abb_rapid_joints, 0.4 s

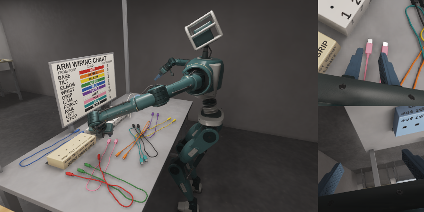R joints 47 83 -43 129 60 -67 48, 462 -345 207, 64 0 -77, 0 100 0, 110. L joints 86 68 -114 49 149 -77 70, 474 509 78, 20 -61 -77, -96 -28 -2, 30. Torso joints 404. Base. Camera -38 1204 598, 27 -88 -39, -95 -31 3
T_ROB_R: MoveAbsJ [46.8,83.3,-43.2,128.5,60.2,-67.0,47.7], vmax, fine, tool0;
T_ROB_R: g_MoveTo 110.0;
T_ROB_L: MoveAbsJ [85.7,68.3,-113.5,48.7,149.0,-76.8,70.5], vmax, fine, tool0;
T_ROB_L: g_MoveTo 30.2;
Set_torso [404.4];
Set_base [0.0,0.0,0.0];

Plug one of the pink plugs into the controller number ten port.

T_ROB_L: MoveAbsJ [84.0,67.7,-113.1,47.7,150.8,-76.6,71.5], vmax, fine, tool0;
Set_base [0.1,0.0,0.0];
